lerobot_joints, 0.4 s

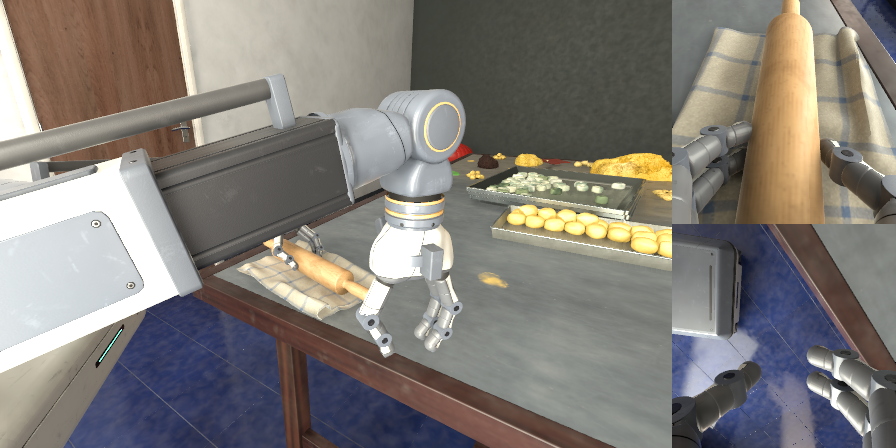R joints -20 102 109 0 -102 9, 537 8 134, 0 0 -100, 98 19 0, 35, tips 0 -27 145, 12 26 146, -12 26 147. L joints 56 83 110 42 -101 -21, 442 459 35, 39 -60 -70, -84 -54 0, 48, tips 0 33 145, 12 -31 146, -12 -32 147. Torso joints 519. Camera 408 -323 404, 13 93 -34, 99 -15 -3
{"right_j1.pos": -20.0, "right_j2.pos": 102.1, "right_j3.pos": 108.9, "right_j4.pos": 0.1, "right_j5.pos": -102.0, "right_j6.pos": 9.1, "right_grip.pos": 28, "right_thumb_x.pos": 0.0, "right_thumb_y.pos": -26.6, "right_thumb_z.pos": 145.1, "right_index_x.pos": 11.5, "right_index_y.pos": 26.0, "right_index_z.pos": 146.4, "right_middle_x.pos": -11.5, "right_middle_y.pos": 25.6, "right_middle_z.pos": 146.8, "left_j1.pos": 55.7, "left_j2.pos": 83.4, "left_j3.pos": 109.7, "left_j4.pos": 42.3, "left_j5.pos": -101.2, "left_j6.pos": -21.5, "left_grip.pos": 38, "left_thumb_x.pos": 0.0, "left_thumb_y.pos": 33.5, "left_thumb_z.pos": 144.9, "left_index_x.pos": 11.5, "left_index_y.pos": -31.2, "left_index_z.pos": 145.6, "left_middle_x.pos": -11.5, "left_middle_y.pos": -32.0, "left_middle_z.pos": 146.6, "t1.pos": 518.8}

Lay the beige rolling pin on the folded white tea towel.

{"right_j1.pos": -20.0, "right_j2.pos": 102.1, "right_j3.pos": 109.1, "right_j4.pos": 0.1, "right_j5.pos": -102.0, "right_j6.pos": 9.1, "right_grip.pos": 28, "right_thumb_x.pos": 0.0, "right_thumb_y.pos": -26.7, "right_thumb_z.pos": 145.0, "right_index_x.pos": 11.5, "right_index_y.pos": 26.1, "right_index_z.pos": 146.4, "right_middle_x.pos": -11.5, "right_middle_y.pos": 25.6, "right_middle_z.pos": 146.7, "left_j1.pos": 55.7, "left_j2.pos": 83.0, "left_j3.pos": 110.6, "left_j4.pos": 42.0, "left_j5.pos": -100.9, "left_j6.pos": -21.7, "left_grip.pos": 27, "left_thumb_x.pos": 0.0, "left_thumb_y.pos": 25.3, "left_thumb_z.pos": 143.8, "left_index_x.pos": 11.5, "left_index_y.pos": -25.4, "left_index_z.pos": 145.5, "left_middle_x.pos": -11.5, "left_middle_y.pos": -25.0, "left_middle_z.pos": 145.6, "t1.pos": 518.6}
